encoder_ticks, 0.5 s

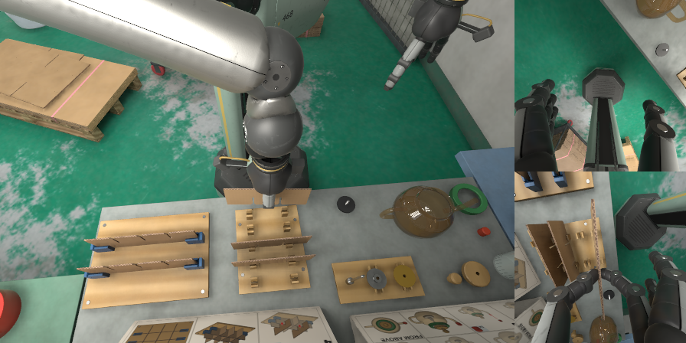R joints -16 123 14 132 -64 25 11, 366 -354 179, -6 6 -100, -71 70 9, 0, tips 0 -9 144, 23 77 145, 0 5 147, -23 77 145. L joints 129 24 -101 121 -76 33 -83, 405 67 270, 0 0 -100, 0 -100 0, 126, tips 0 76 145, 23 -74 147, 0 -74 147, -23 -74 147. Torso joints 693. Base. Camera 520 -529 673, -35 34 -87, 70 71 -1
1866,3446,2212,3551,1323,2333,2171,0,0,-9,144,23,77,145,0,5,147,-23,77,145,3510,2326,901,3422,1179,2421,1103,126,0,76,145,23,-74,147,0,-74,147,-23,-74,147,693,0,0,2048

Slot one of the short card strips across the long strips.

2079,3411,2038,3542,1260,2369,2215,0,0,5,137,23,77,145,0,-19,133,-23,78,145,3510,2327,901,3422,1179,2421,1103,126,0,76,145,23,-74,147,0,-74,147,-23,-74,147,693,0,0,2048
